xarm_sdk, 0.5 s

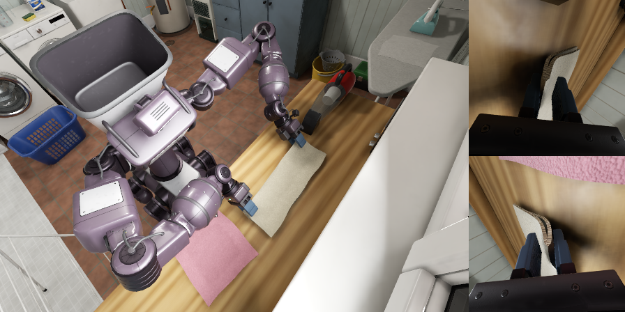R 665 9 31, 74 2 -68, -68 -3 -74, 21. L 650 363 32, 73 1 -68, 68 3 73, 19. Camera 879 -204 820, -43 37 -82, 76 64 -11
right.set_servo_cartesian([665.2, 8.9, 30.8, -132.6, -0.4, -88.3])
right.set_gripper_position(186)
left.set_servo_cartesian([649.7, 363.2, 32.1, 133.2, 0.8, 91.7])
left.set_gripper_position(174)

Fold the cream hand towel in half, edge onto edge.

right.set_servo_cartesian([654.8, 8.0, 41.1, -132.4, -0.5, -88.2])
right.set_gripper_position(236)
left.set_servo_cartesian([632.8, 361.6, 51.2, 133.3, 0.5, 91.2])
left.set_gripper_position(264)
